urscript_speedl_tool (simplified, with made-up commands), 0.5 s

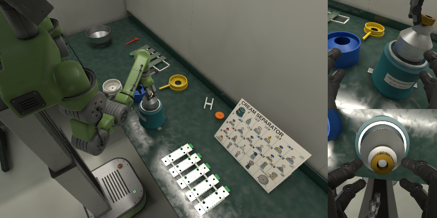R -119 881 850, 0 100 0, 67 0 -74, 57, tips 19 -37 147, 18 36 147, -18 36 147, -18 -36 146. L -254 941 847, 73 31 61, 67 -22 -71, 123, tips 18 70 147, 18 -69 147, -18 -69 146, -18 69 146. Base. Camera 1919, -2 77 64, 100 2 0

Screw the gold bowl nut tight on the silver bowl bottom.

right: speedl(in_tool([0.000, 0.000, 0.000, 0.00, 0.00, 0.00]), a=5)
right: rq_move(141)
right: set_thumb([0.000, 0.000, 0.000])
right: set_index([0.000, 0.000, 0.000])
right: set_middle([0.000, 0.000, 0.000])
right: set_ring([0.000, 0.000, 0.000])
left: speedl(in_tool([-0.016, 0.075, 0.033, -0.32, 0.25, 0.37]), a=5)
left: rq_move(8)
left: set_thumb([0.000, 0.000, 0.000])
left: set_index([0.000, 0.000, 0.000])
left: set_middle([0.000, 0.000, 0.000])
left: set_ring([0.000, 0.000, 0.000])
set_base([0.000, 0.000, 0.000])
